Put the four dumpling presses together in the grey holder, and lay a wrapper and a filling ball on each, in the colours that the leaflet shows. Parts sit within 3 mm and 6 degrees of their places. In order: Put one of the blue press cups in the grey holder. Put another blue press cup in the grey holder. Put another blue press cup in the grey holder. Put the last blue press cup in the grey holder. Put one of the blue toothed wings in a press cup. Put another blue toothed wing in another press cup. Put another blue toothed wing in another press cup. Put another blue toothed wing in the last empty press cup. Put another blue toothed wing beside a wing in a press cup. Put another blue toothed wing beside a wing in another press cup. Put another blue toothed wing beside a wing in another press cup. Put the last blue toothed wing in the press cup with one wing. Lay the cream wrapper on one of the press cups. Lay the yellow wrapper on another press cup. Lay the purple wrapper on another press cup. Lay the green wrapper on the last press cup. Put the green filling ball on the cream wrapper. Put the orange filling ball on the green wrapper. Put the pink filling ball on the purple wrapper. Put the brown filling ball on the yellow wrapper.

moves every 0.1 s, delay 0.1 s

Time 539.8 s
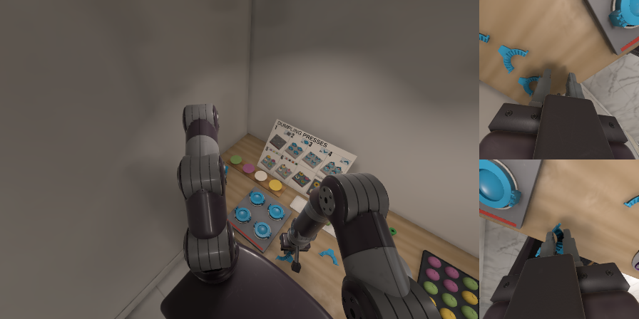C549 R542705305500600500599500487017e543579292 L465705374501600499498499400030e468581351

R476499524501549500500 L466499525500481501500
R474498521501549501500 L467500524500482501500
R473498517501549501500 L470501523501483500500
R473499513500546500500 L476506518501486500500
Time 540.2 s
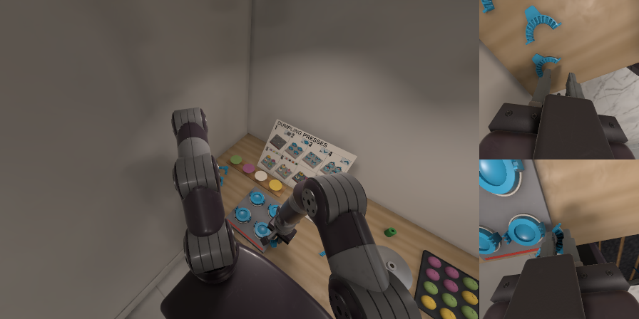C549 R532705316500600500567500426017e536581293 L451705385500600499526499403030e459586353

R475500510500540500500 L483511513501489501500
R481502506501528501500 L490514509501493501500
R489504502501517501500 L496515505
R496503499500508500500 L499509501500499500500
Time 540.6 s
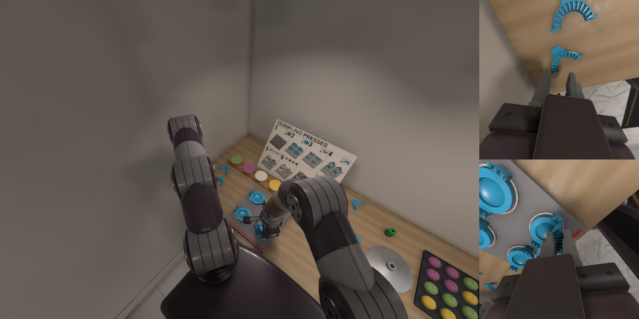C549 R522705320500600500517500401017e530584292 L443709392500600500541500409030e455594354

R499501499500503500500
R500499499
hold
L500499499
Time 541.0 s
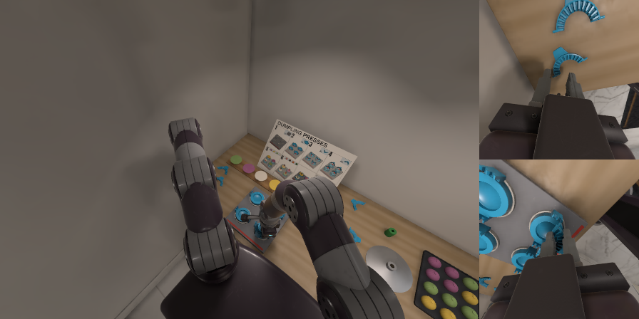C549 R521706321500600500509500400017e529585293 L443712392500600500542499409030e455596355

hold
R500503499501501501500 L500504499
R500509498502502502500 L499512499
R499512498503503503500 L499518499
R499510499503502503500 L499518499
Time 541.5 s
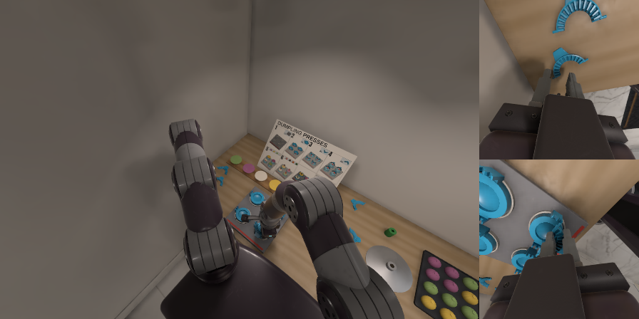C549 R521708321499600501508501400017e529586293 L442714393500600500542499409030e454599356

R499507499503501503500 L499514499
R500505500502500503500 L499510499
R501503499 L500506499
R502501498 L500504499
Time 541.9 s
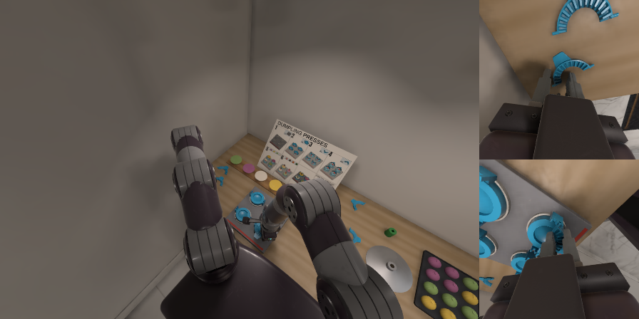C549 R520712321495600505506505400017e530589294 L442721392500600499542499409030e454605357

R501500497499500499500 L500503499
R500501498496500495500 L500501499
R500501499496500494515 L500500499501500500478
R501500499498500496509
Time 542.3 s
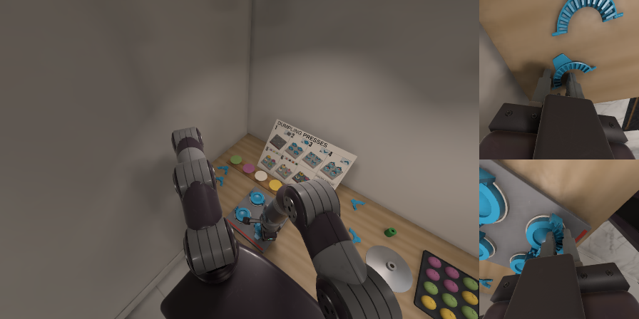C549 R520712321497600502506502400017e529590295 L442723393500600500542499409030e454607357

hold
hold
R500495499 L501494499
R500487499 L501484498
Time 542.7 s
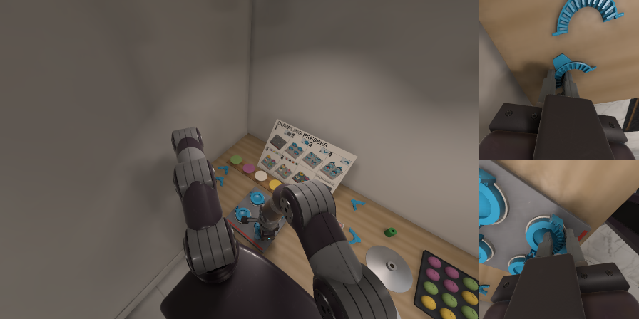C549 R521713321500600500506500400026e528591295 L442723393500600500542500409017e454607357

R506482499500497500500 L501473497500498500500
R516481499500492500500 L503463495500495500500
R529485500500485500504 L510463490499487500500
R542492502500478500500 L519470483499475500500
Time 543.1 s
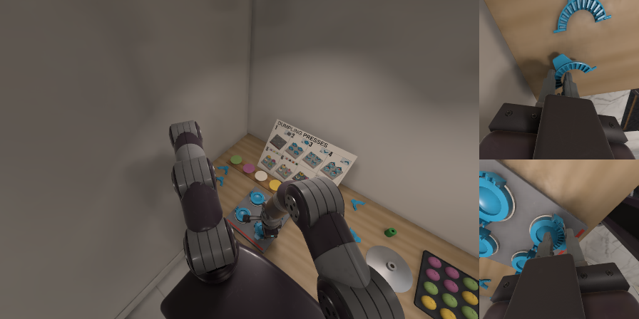C549 R524707321500600500511500401026e531585293 L443713392500600501545501411017e455597355

R552497504500473500500 L526481476499464500500
R558499503500471500500 L531492471500457500500
R561500502500469499500 L534498469500453499500
R562500502500468499500 L535499468500452499500
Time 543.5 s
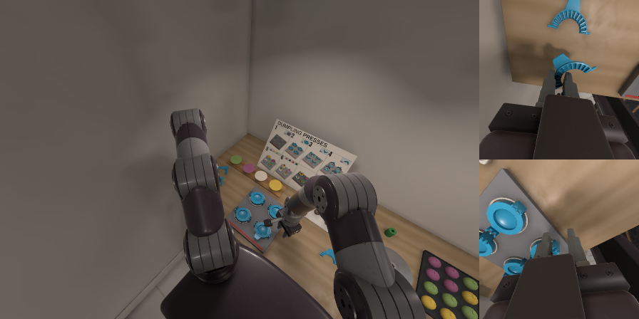C549 R544705322499600500546501411030e546583294 L452705383499600501581501441017e460585352

R562499502500468499500 L535498467499452499500
R562498502500469499500 L535498466499452499500
R562498502500469499500 L534499466500451499500
R563499503500469499500 L534499466500451499500
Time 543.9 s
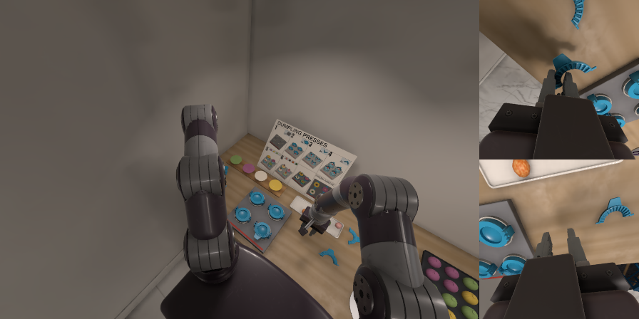C549 R569705324499600500581501441030e564584294 L466705370499600500600501507017e469581349

R563500504501468499500 L535500467500452499500
R562501505501468499500 L535501467500452499500
R561500505501469499500 L534501467500451500500
R561499504500469498500 L535499467500451500500
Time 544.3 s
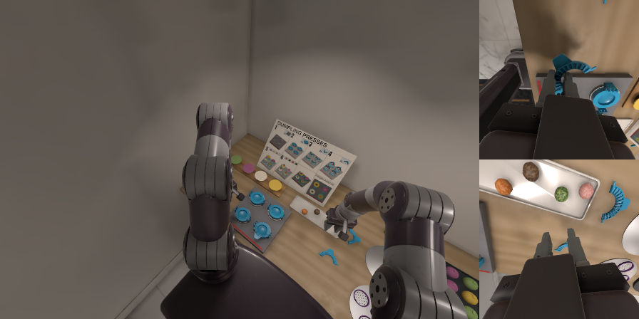C549 R595705325499600500599501483030e580589291 L480705357500600501571500570017e480579347

R557501503500470498500 L534498467500454499500
R549508502500474499500 L531498470500457498500
R537514501501480499500 L524501476499465498500e518502477
R524517501501487499500 L516504485499477499500
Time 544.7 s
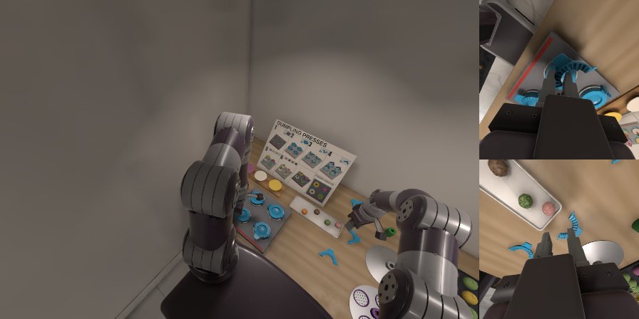C549 R618706327499600500597501525030e592598288 L494705344499600501512499599017e492579335

R513514501 L508504492500488499500
R504506501500498499500 L503502497e502503497
R500501500 Le501501501
Le501500503
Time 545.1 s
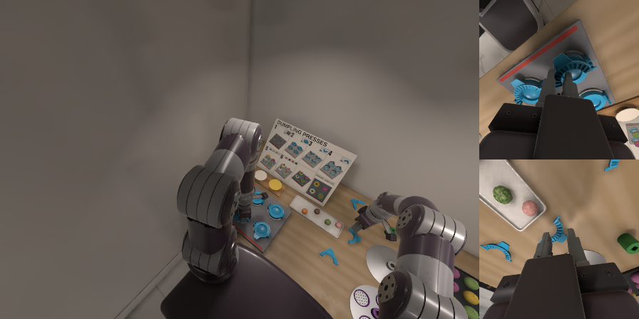C549 R625711327499600500593501537030e595605286 L498706340500600500490500599017e495579330

Le501500502
Le501500502
hold
L499499499500500500500
L499500499
R500502497 L500504498499500499500
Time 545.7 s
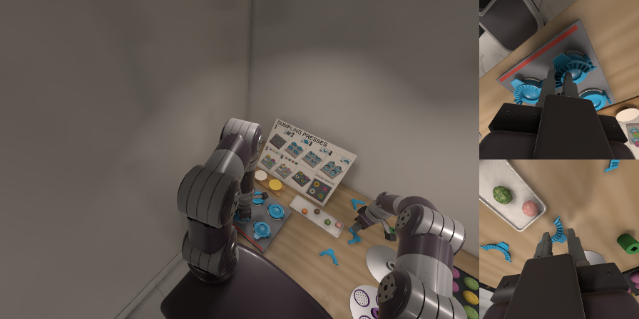C549 R625711328500600500593500537030e595605287 L498706340500600500490500599017e495579331

R500506495 L500508498498501498500
R499512495 L500508499498501497500
R499516496 L500506499498500496500
R499517497 L501504499498500497500
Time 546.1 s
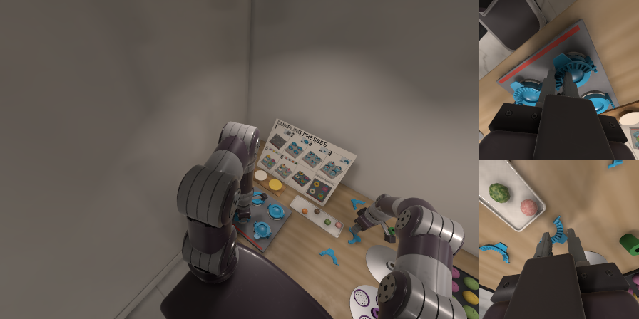C549 R625714327500600500593500537030e596607287 L498709339502600498491503600017e493582331

R499515498 L501503499498500498500
R500512499 L499501500
R501509499 L498500501
R500505499 L499502500503500503500
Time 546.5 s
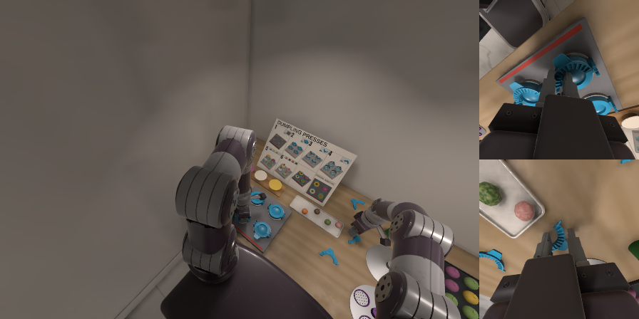C549 R625720326499600500593501537030e596613287 L498710339505600495491506599017e491584331

R500502499501501499478 L500503499505500506515
L500502498505500505509
R500500499500500500500
hold
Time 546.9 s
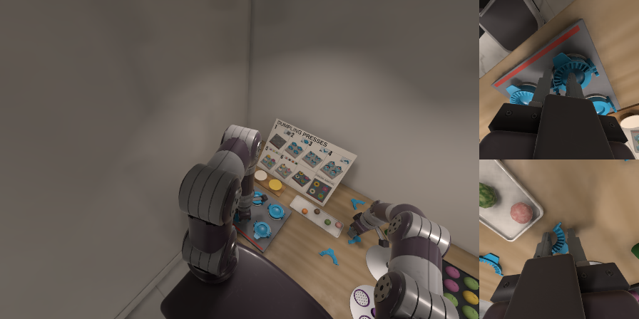C549 R625722326500600500593500536030e596614287 L498711340500600500491500600026e495585331

hold
hold
R500497499 L500498499
R500490499 L500492499
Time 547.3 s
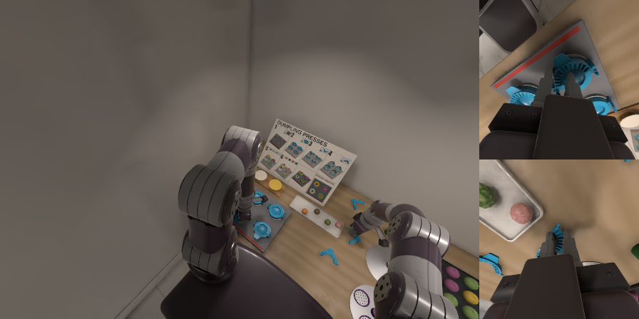C549 R625722326500600500593500536017e596615287 L498711340500600501491499600026e495585331

R500480499 L499485500
R497468500500502500500 L497481505
R491461502500505500500 L493483511500500500504
R477466504500513500500 L487489521
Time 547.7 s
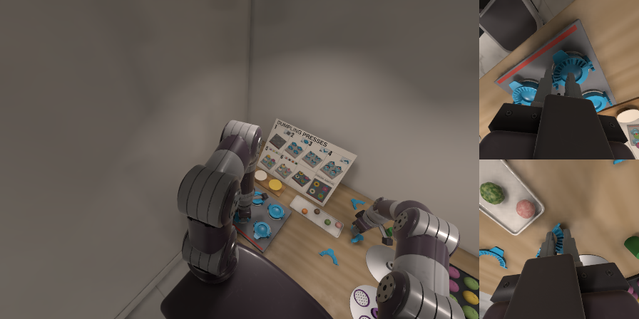C549 R624715326500600501594499535017e595607287 L498706341500600501491499600026e494580331

R464476506499521501500 L482496529499499500500
R456487508499526501500 L479500534
R454494508500528501500 L479500535
R458499506500526501500 L481499530
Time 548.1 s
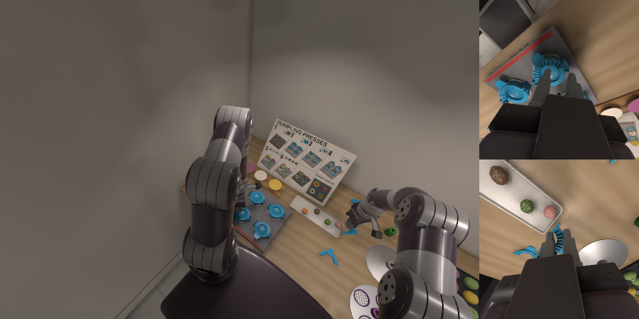C549 R612704329501600500600499509017e588595289 L492703352500600500490501599030e489577343

R468500504500520501500 L486499522
R476500503500515501500 L490500515501500500500
R479500502500513501500 L492499513
R479500503500512500500 L492498514
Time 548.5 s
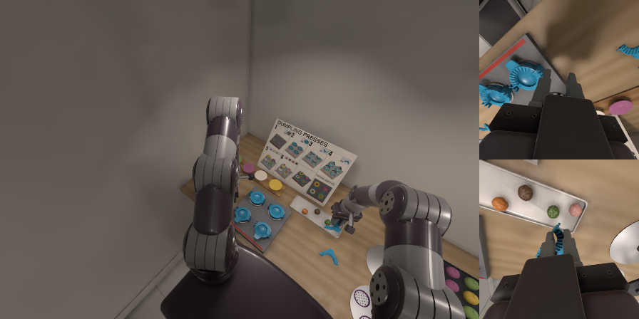C549 R598704331500600500598500479017e580592291 L485704362501600499490501599030e484577352

R479500503500512500500 L490499514e494502503
R470499505500518500500 L487499522
R453500507500528501500 L479499532
R442496511501535501500 L474496541501499501500
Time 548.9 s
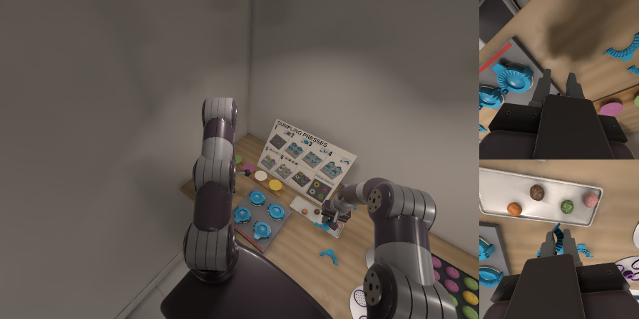C549 R588705333501600500591499459017e574591294 L481704369501600499490501599030e480578354

R437499510500537501500 L472498542
R437499510500537501500 L473498542
R438499510500537501500 L475499540
R442500509501535501500 L479504536
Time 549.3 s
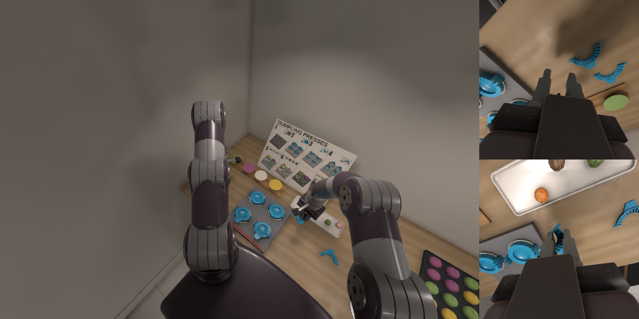C549 R563704338501600500558499419017e558590297 L471703387500600500489500599030e473583356

R448501508501532501500 L483510531
R459503506501525501500 L488516523
R475504504500515501500 L492518514
R488503501500508500500 L496514506
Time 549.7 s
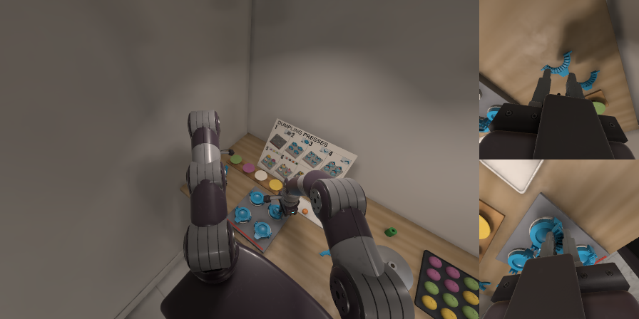C549 R542705342500600500516500401017e545593298 L463707401500600499489501599030e468593360

R496501499 L500506501
hold
hold
L500499499
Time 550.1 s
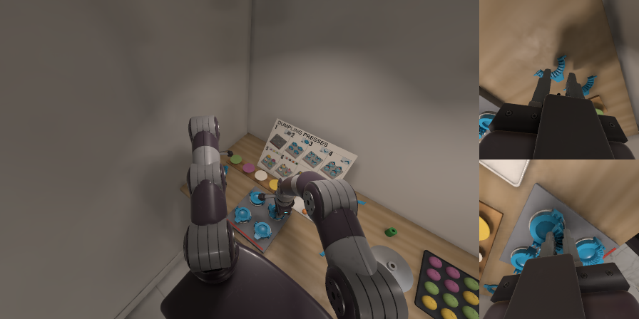C549 R538706342500600500509500400017e542594298 L462711402500600500489500599030e467598361

R500501499500501500500 L499503499
R500505499500503500500 L499510499
R501506498501504501500 L499515500
R501505498502503502500 L499517500
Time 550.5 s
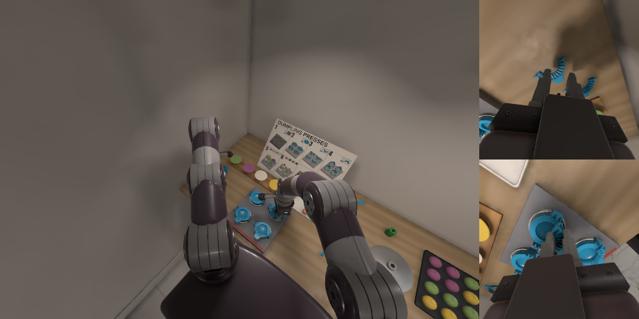C549 R538707343500600500507500400017e542595299 L462713403500600500489500599030e467600361

R501504498503501503500 L499514501
R500505499503500503500 L500510500
R500505499503500503500 L501506499
R500505499502500503500 L501504499
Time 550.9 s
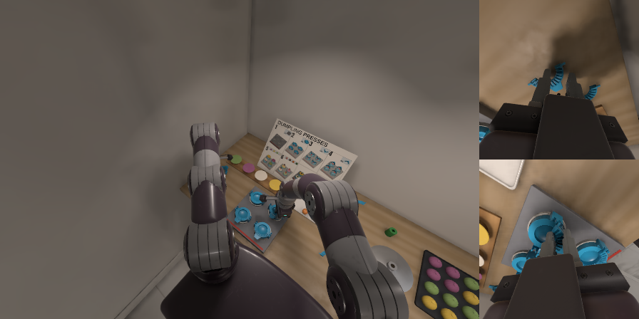C549 R539710342497600503505503400017e544596299 L461720403500600500489500599030e467606362

R501503499 L500503498
R502501497501500501500 L500502498
R502500497499500499500
R501500498496500495500 L500500499
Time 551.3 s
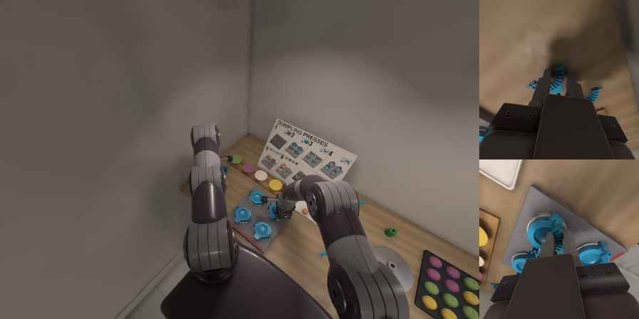C549 R539711342494600505505505400017e545597299 L461722403500600500489500599030e467608362

R500500500495500494514 L500500499500500500478
R500499500498500496509
hold
hold
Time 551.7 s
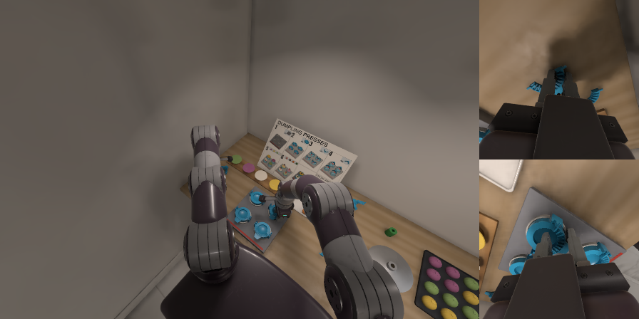C549 R539712342500600500505500400029e543599299 L461722403500600500489500599017e467608362

R500495498 L500493498
R500488498 L500484498
R501482498500499500500 L501474497500501500500
R503480496500498500500 L503464496500504500500
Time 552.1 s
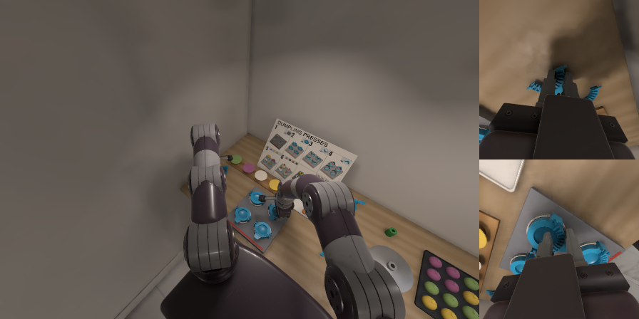C549 R539710342500600500505500400026e543597299 L461720403500600500489500599017e467605362

R505485495500495500504 L508463493500513500500
R508492495500492500500 L516470487499525500500
R512497494500488500500 L523482482499536500500
R514499492500486500500 L528492479499544500500
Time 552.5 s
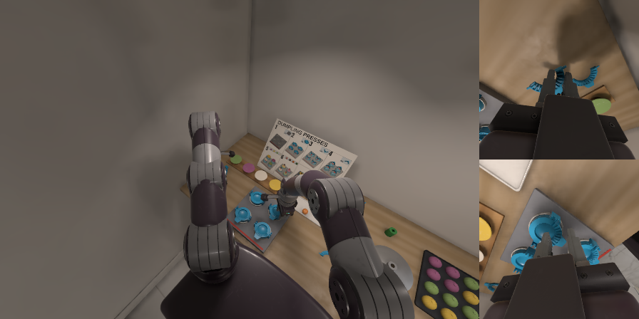C549 R541704341500600501512500401030e544592298 L465706401500600501508499600017e469592360

R515500490500485500500 L531497477499548500500
R515499491500485500500 L531498477500548500500
R513499492500487500500 L530498477500548500500
R510499493500489500500 L529497476499548500500
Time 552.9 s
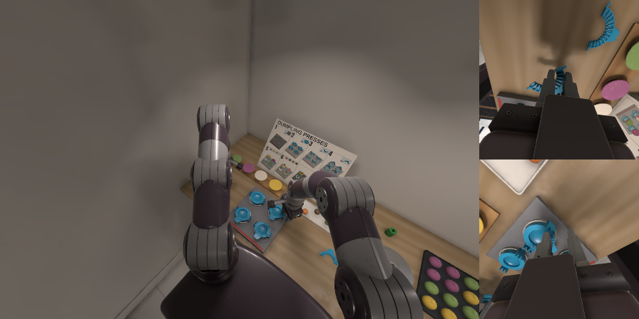C549 R547704338500600501533501406030e548590297 L477704392499600501568500573017e477586358

R507499495500493500500 L529497477499548500500
R505499497500496500500 L530498477499548499500
L530500477500548499500
R501500498500499499500 L530500476500548500500
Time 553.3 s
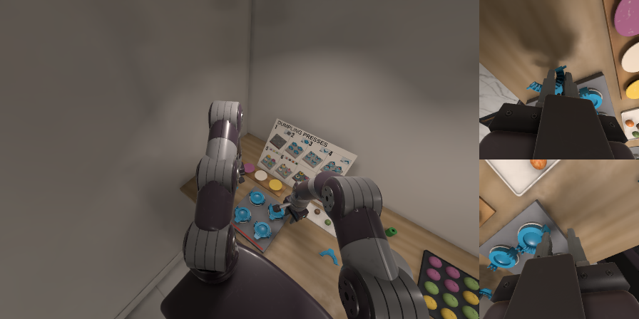C549 R550704336500600501543501410030e550589297 L489704383500600500599500512017e486582355

L530500476500548500500
R500499498500500500500 L530500476499548500500
L530499477499548500500
R500499499 L530498478500548500500
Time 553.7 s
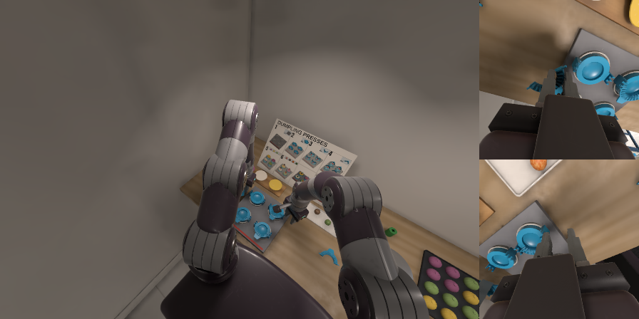C549 R550704336500600500544500410030e550589297 L502704373500600500583500444017e496580352

L529499479500547499500
L527499481500543500500
L522500484500534500500
L514502488500522500500
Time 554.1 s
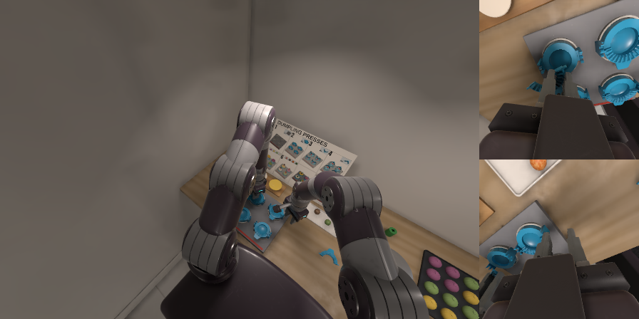C549 R550704336500600500544500410030e550589297 L513704365500600500530500405017e506579348

L506503493500512499500
L502502497
hold
hold
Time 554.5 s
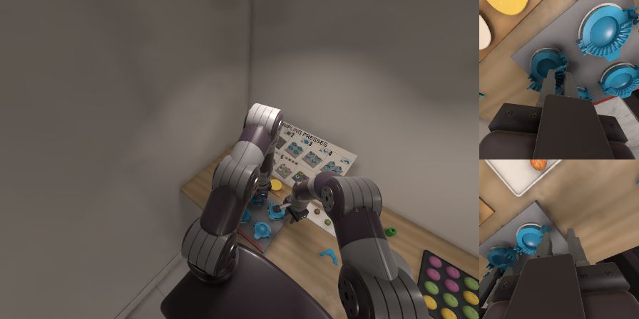C549 R550704336500600500544500410030e550589297 L517706362500600500508500400017e510580347

hold
L499502497
L499506496
L498507496499500499500
L499505496498500498500
